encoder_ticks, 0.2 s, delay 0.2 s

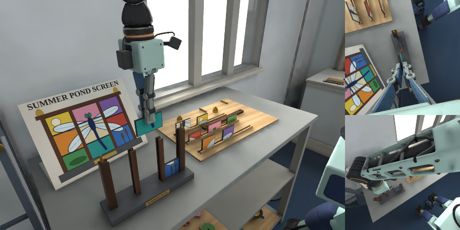R joints -10 31 32 91 -18 64 -34, 465 284 258, -1 -1 -100, -99 15 1, 5. Torso joints 380. Base. Camera 83 585 504, 62 -63 -46, -72 -69 -3
1931,2405,2413,3079,1840,2778,1657,5,380,0,0,2048

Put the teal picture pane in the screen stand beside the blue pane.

1913,2420,2412,3057,1836,2779,1671,0,380,0,0,2048
